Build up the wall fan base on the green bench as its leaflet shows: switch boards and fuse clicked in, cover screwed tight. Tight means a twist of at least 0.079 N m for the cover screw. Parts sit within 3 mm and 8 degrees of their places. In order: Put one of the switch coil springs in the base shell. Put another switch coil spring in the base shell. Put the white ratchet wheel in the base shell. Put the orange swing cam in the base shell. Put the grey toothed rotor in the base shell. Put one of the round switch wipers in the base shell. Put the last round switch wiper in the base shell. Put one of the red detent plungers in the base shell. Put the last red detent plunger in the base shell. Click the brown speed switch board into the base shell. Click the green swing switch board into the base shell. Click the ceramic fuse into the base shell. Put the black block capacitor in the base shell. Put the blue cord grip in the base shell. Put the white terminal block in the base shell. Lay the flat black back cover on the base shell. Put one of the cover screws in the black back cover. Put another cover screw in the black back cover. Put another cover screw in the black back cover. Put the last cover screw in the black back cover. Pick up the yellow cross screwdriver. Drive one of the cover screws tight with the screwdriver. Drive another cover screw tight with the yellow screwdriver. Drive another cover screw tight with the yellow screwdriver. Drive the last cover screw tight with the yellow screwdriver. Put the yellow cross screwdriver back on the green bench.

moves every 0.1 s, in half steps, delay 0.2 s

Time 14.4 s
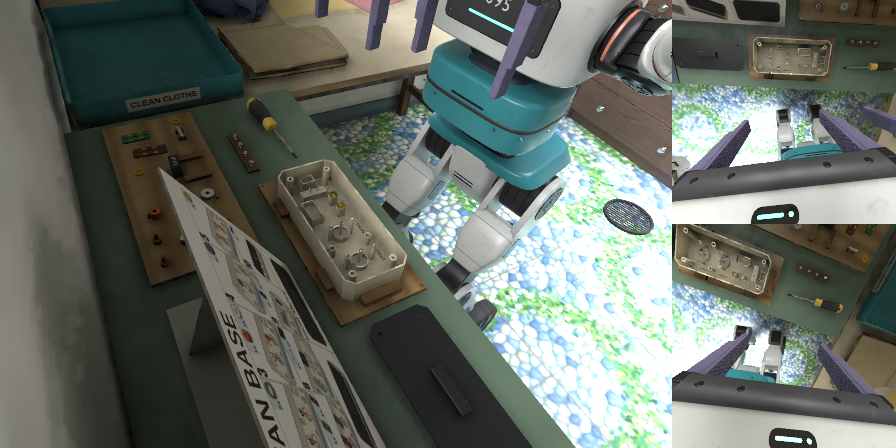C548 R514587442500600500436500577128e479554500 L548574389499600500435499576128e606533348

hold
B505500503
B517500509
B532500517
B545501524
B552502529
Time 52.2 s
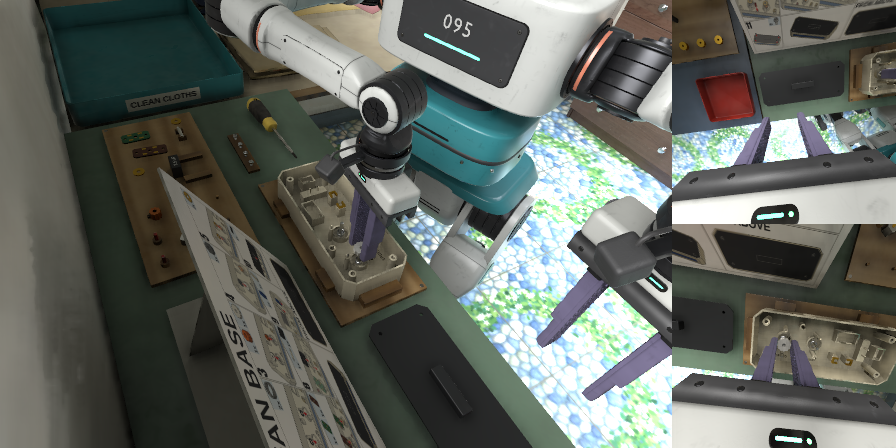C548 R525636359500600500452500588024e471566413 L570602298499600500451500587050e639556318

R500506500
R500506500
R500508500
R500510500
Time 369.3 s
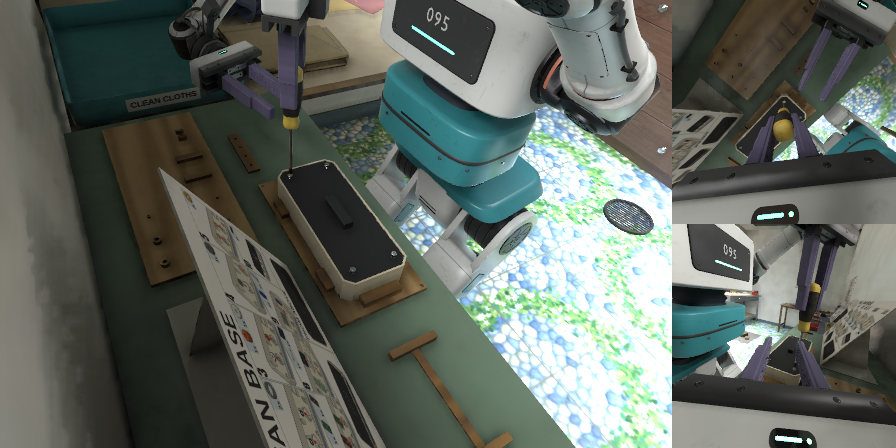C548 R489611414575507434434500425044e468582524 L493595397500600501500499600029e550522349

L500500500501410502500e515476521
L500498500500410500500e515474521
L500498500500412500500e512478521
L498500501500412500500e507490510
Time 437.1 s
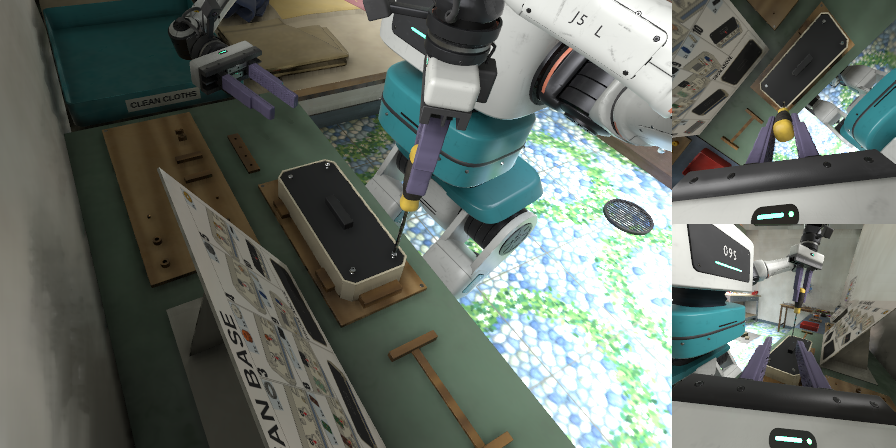C548 R489611414575507434434500425044e468583524 L536595355500600501516499599029e594544310

L500504500
L500506500
L500506500
hold
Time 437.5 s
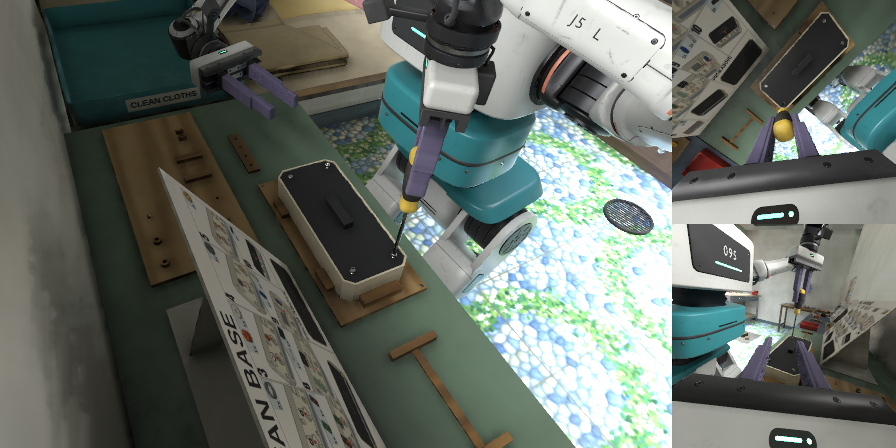C548 R489611414575507434434500425044e468583524 L536596355500600501516499599029e594544310

L499500498
hold
L500500500
hold
hold
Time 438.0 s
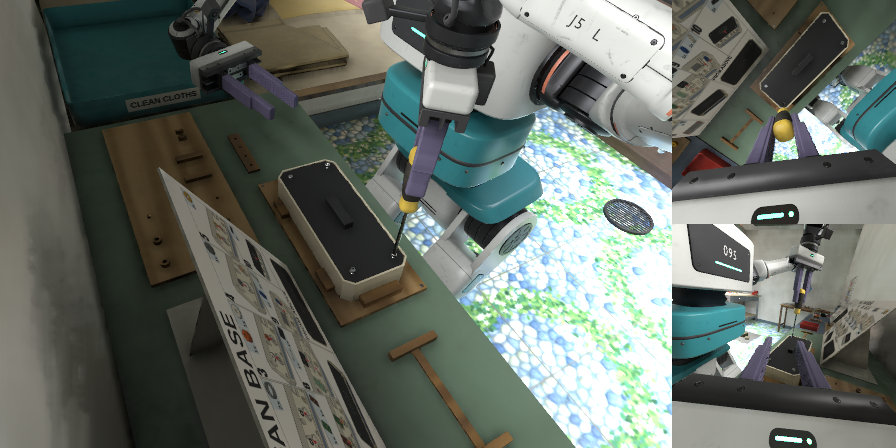C548 R489611414575507434434500425044e468583524 L536596355500600501516499599029e593544310

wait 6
L500502500
L500504500
hold
L500504500500504500500
L500504500500510500500
L500504500500514500500
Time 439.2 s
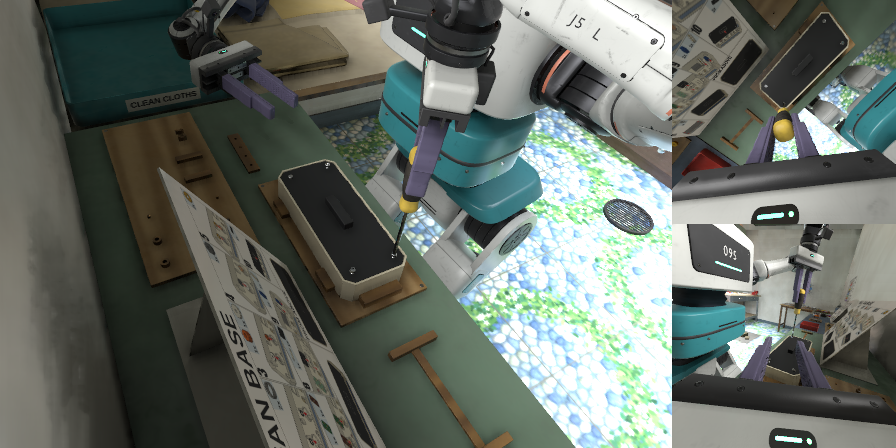C548 R489611414575507434434500425044e468583524 L536596355500600501516499599029e593544310

L500504500500516500500
L500504500500516500500
L500504500500516500500
L499502498502516499500
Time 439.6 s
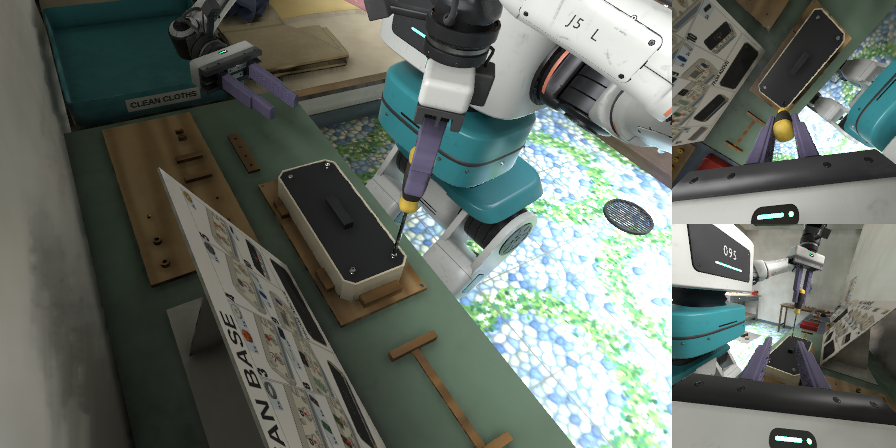C548 R489611414575507434434500425044e468583524 L536596355500600501525499597029e593545310

L499504498502516499500
L500504500500516500500
L500502500500516500500
L502504499501516502500
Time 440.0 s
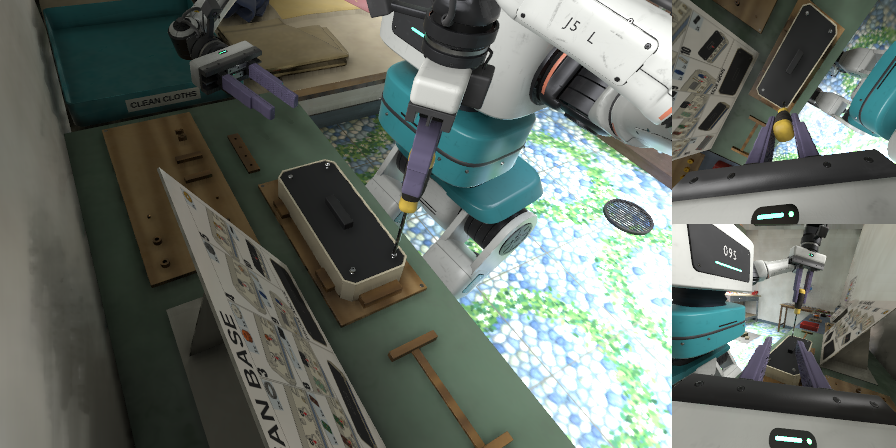C548 R489611414575507434434500425044e468583524 L536596355501600501537499593029e592546310

L502504499501516502500
L500502500500516500500
L500502500500516500500
L500504500500516500500
